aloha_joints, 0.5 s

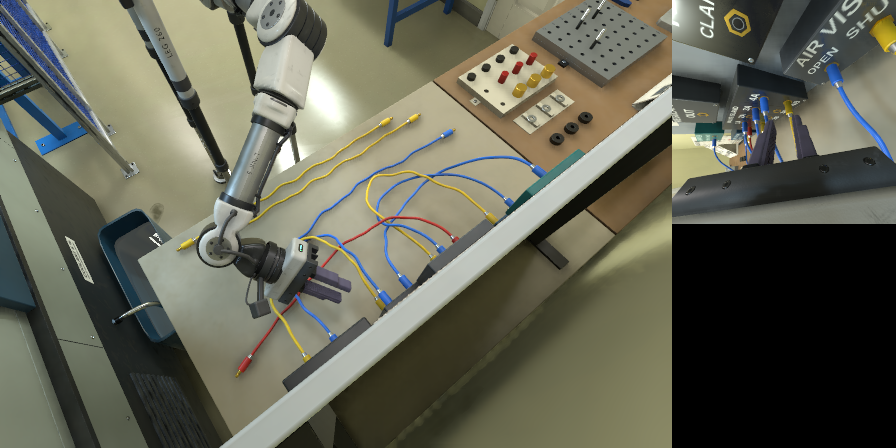R joints -3 107 123 75 124 88 -59, 931 -161 137, 68 57 -46, 4 -65 -76, 24. Torso joints 676. Base. Camera 1066 -259 769, -35 24 -90, 58 82 -1
[-0.046, 1.859, 2.148, 1.306, 2.157, 1.530, -1.030, 0.21, 0.676, 0.000, 0.000, 0.000]

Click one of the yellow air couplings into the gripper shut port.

[-0.090, 1.946, 2.009, 1.376, 1.985, 1.725, -1.208, 0.25, 0.676, 0.000, 0.000, 0.000]
